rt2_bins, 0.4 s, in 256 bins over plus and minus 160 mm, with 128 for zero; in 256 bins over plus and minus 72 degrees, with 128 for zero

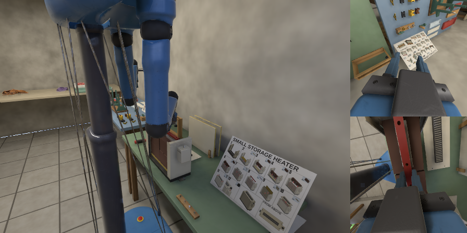R 269 65 260, 0 28 -96, 100 0 0, 19. L 288 624 466, 29 57 -77, 23 73 64, 46. Base. Camera -244 -877 708, 49 81 -32, 85 -52 0

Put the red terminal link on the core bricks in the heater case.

0 128 128 123 128 128 128 254 128 128 128 128 128 128 129 128 128 128
